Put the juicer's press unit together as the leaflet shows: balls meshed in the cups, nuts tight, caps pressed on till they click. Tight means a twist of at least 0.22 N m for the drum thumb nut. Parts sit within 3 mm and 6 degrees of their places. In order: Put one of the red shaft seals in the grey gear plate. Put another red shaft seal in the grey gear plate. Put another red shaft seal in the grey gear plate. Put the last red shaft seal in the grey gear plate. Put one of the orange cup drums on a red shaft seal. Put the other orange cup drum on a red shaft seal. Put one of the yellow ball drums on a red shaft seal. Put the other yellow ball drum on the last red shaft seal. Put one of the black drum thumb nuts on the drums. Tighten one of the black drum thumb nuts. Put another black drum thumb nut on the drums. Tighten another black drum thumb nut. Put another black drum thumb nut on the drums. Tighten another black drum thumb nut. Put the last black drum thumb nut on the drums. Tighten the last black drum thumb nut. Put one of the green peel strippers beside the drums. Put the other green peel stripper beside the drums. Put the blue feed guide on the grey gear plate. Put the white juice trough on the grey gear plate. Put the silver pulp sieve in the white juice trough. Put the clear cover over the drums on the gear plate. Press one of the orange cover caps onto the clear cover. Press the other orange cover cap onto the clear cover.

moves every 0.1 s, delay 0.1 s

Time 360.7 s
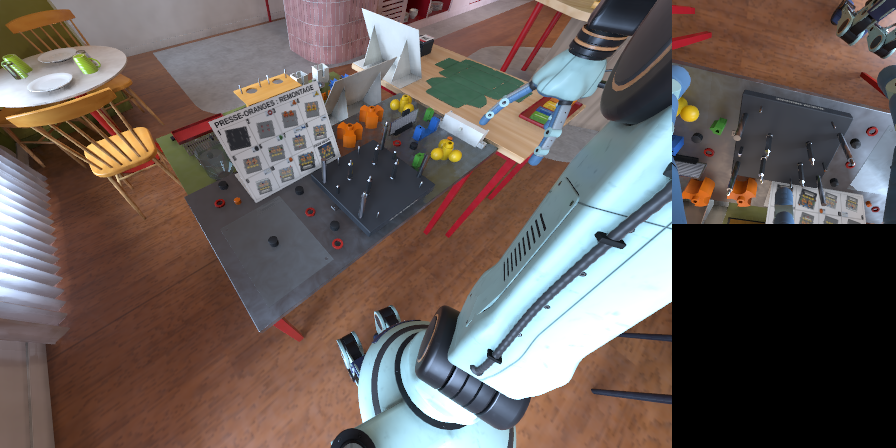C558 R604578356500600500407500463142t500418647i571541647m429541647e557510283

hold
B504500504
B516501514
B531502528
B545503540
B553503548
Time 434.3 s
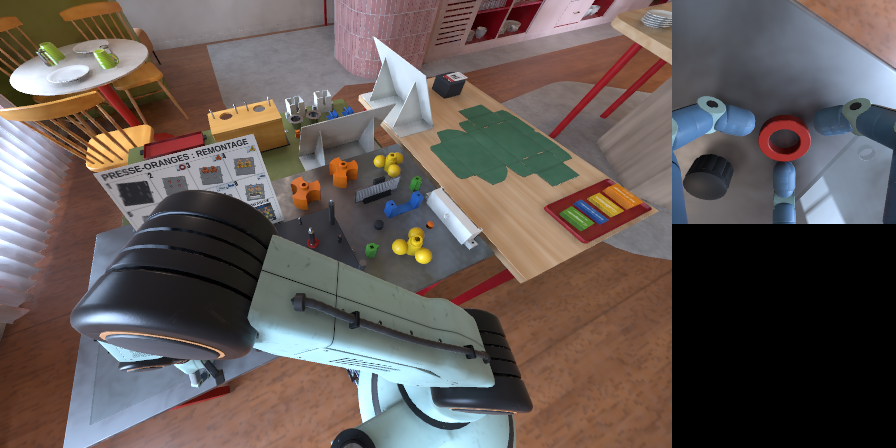C558 R421673259500600500407500462044t500470632i526515633m474515633e475542264

Rt500503500i496497500m504498500
Rt500506500i496497500m504498500
Ri496498500m504498500
Ri500501500m500501500
Rt500499499i497499498m503499498
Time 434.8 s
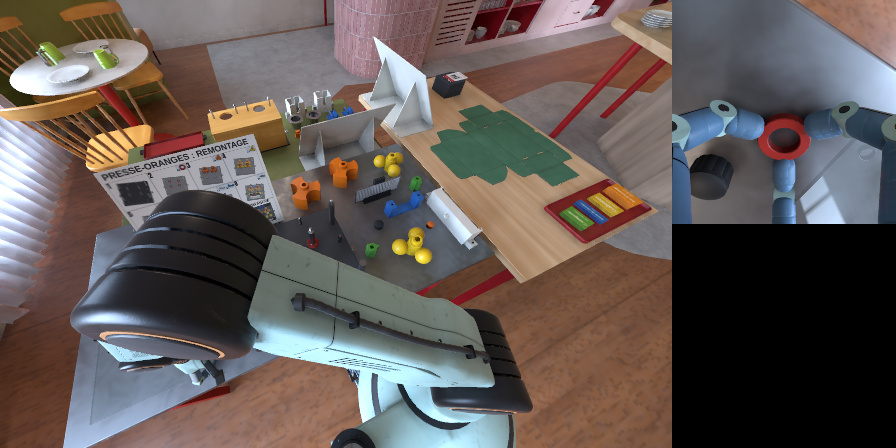C558 R421673259500600500407500462034t500476633i522512633m478512633e475542264

Rt500501498i495497497m505497497
R500501500
R500501500t500503499i495497498m505497498
hold
R500501500
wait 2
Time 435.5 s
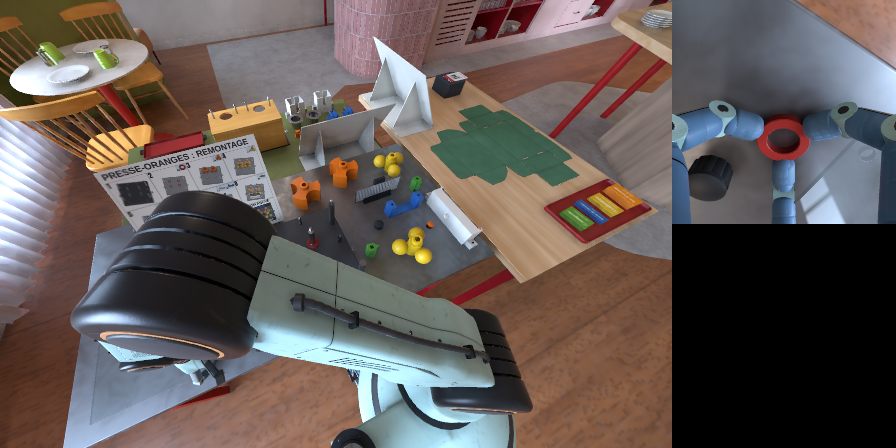C558 R421674259500600500407500462033t500475632i521512632m479512632e475543264

hold
hold
R500502500
hold
R500501500
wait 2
R500497500
R500493500
R500488500
R500483500
R500478500
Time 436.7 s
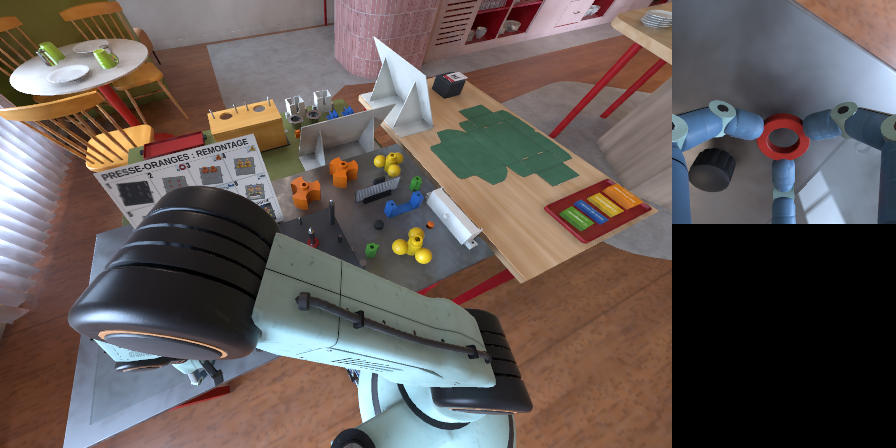C558 R421671259500600500407500462033t500475632i521512632m479512632e476541264

R500474501500501500500
R500469502500502500500
R500465503500503500500
R499460503500504500500
R498457502500504499500
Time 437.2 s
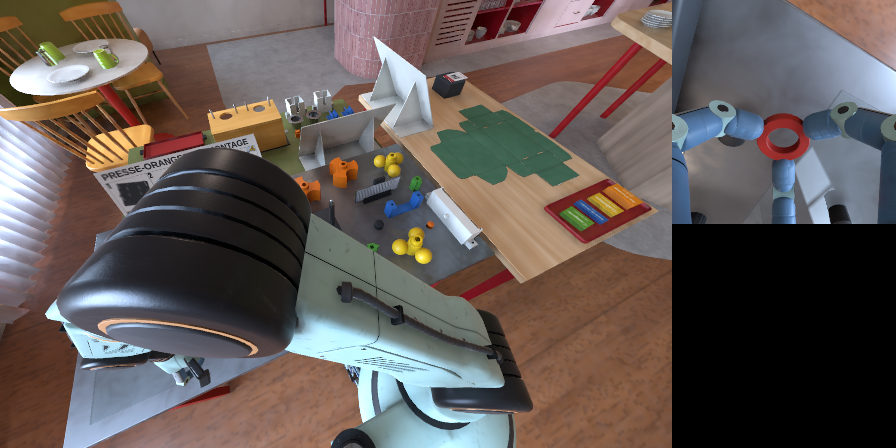C558 R421655259500600500406500465033t500475632i521512632m479512632e484532264

R499456502500504499500
R501457504500504500500
R507459508500505500500
R515463514500506499500
R524474521500505499500
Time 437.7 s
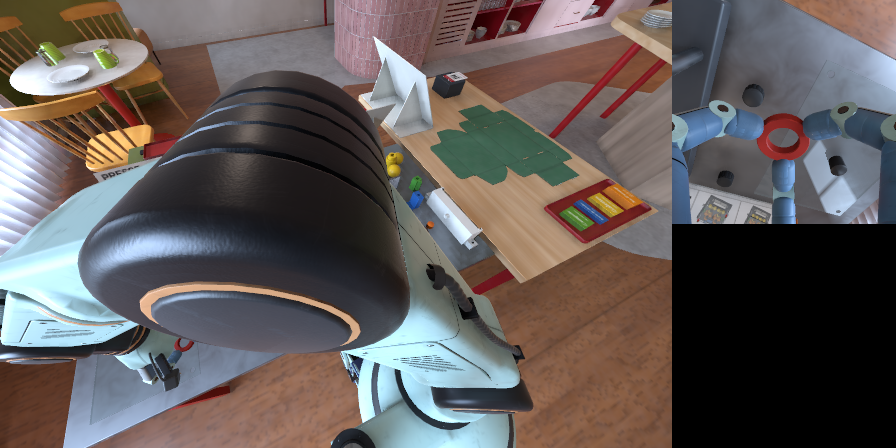C558 R422631262500600500404500473033t500475632i521512632m479512632e496522265

R531486525500505500500
R534495527500505500500
R534499527500504499500
R535501527500504499500
R535501528500504500500
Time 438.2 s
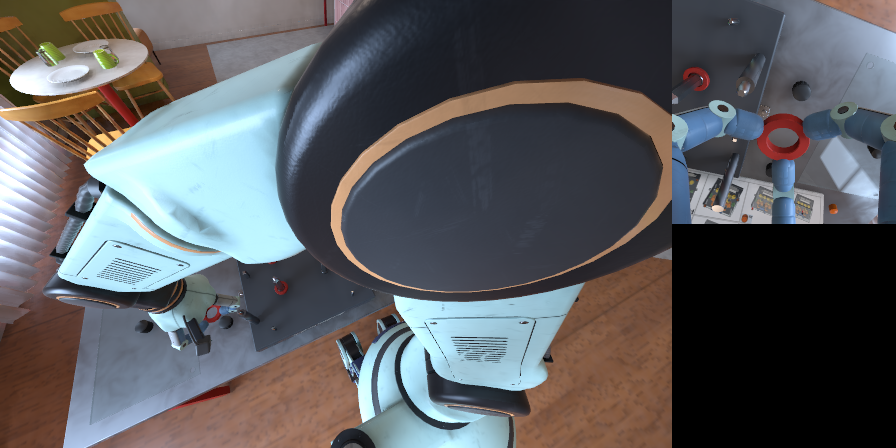C558 R439624275500600500402500482033t500475632i521512632m479512632e512514269

R534500527500504499500
R535500528501504499500
R535502527501504499500
R535502526500504499500
R534501527500504500500
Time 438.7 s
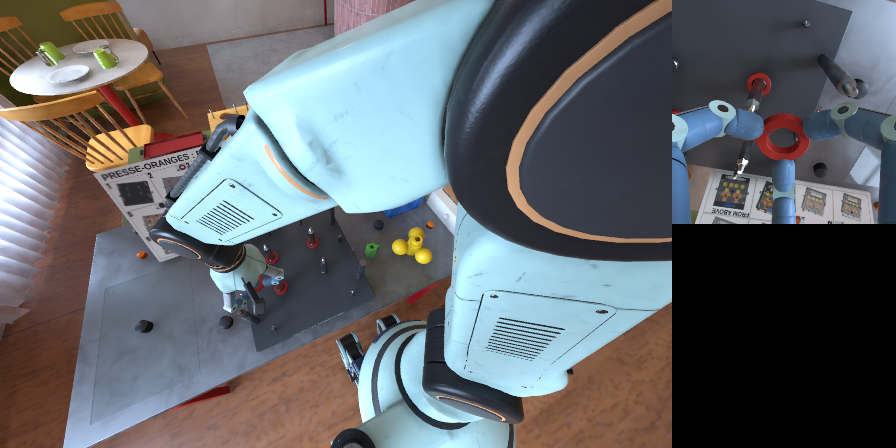C558 R458624290500600499401500489033t500475632i521512632m479512632e525510271

R533500528501504500500
R533500527501504499500
R534502526501504499500
R532506523500504499500
R529511519500504499500
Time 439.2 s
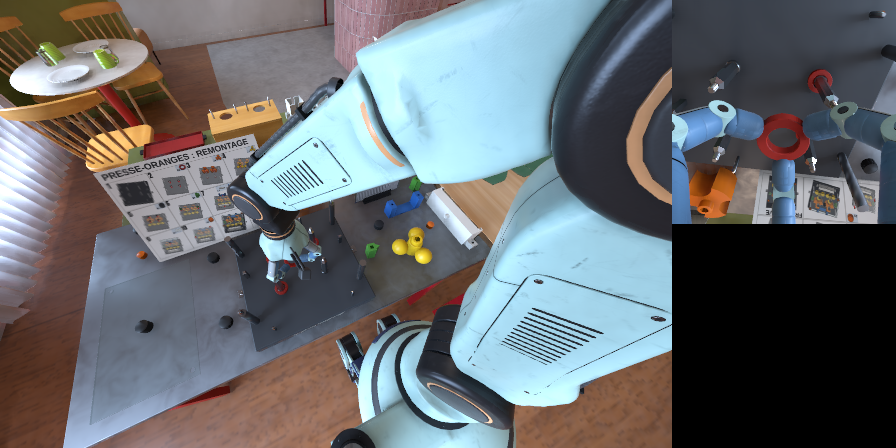C558 R477625304500600499400499497032t500475632i521512632m479512632e535507270

R524516513501504499500
R520518508501503499500
R516517504501502500500
R512515502500502500500
R508511501
